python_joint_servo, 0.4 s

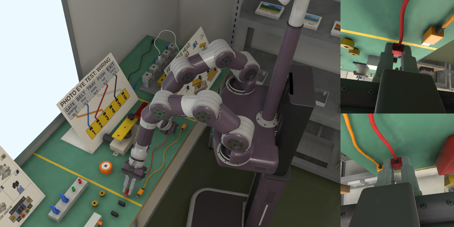R joints -31 51 41 73 -33 45 -11, 358 -111 34, -15 -54 -83, 95 -30 3, 17. L joints -7 52 41 74 -83 37 -20, 475 275 34, 17 58 -80, -96 26 -2, 17. Torso joints 810. Base. Camera 153 1097 1456, 12 -67 -73, -98 -19 1
right.servo_j([-0.544, 0.885, 0.720, 1.282, -0.573, 0.794, -0.191])
right.gripper.move(0.017)
left.servo_j([-0.117, 0.899, 0.723, 1.291, -1.443, 0.648, -0.345])
left.gripper.move(0.017)
torso.move(0.810)
base.move(0.000, 0.000, 0.000)

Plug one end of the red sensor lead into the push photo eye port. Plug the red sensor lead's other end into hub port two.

right.servo_j([-0.530, 0.548, 0.714, 1.475, -0.486, 0.796, -0.080])
right.gripper.move(0.000)
left.servo_j([-0.119, 0.591, 0.658, 1.523, -1.140, 0.579, -0.339])
left.gripper.move(0.000)
